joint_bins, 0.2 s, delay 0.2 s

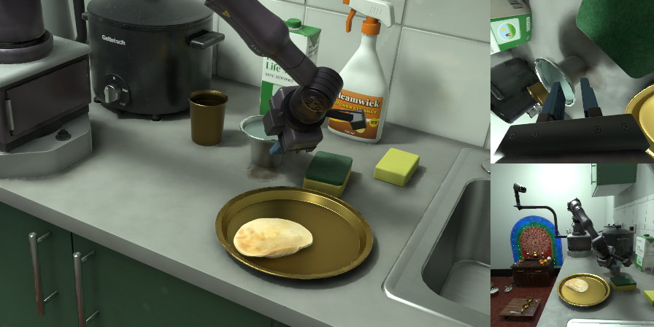R joints 5 71 28 68 5 71 -41, 416 170 70, -50 42 -76, 58 -49 -66, 28. Camera 806 -708 552, -40 78 -49, 87 49 6

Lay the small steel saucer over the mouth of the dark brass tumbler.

128 128 128 128 128 128 128 0
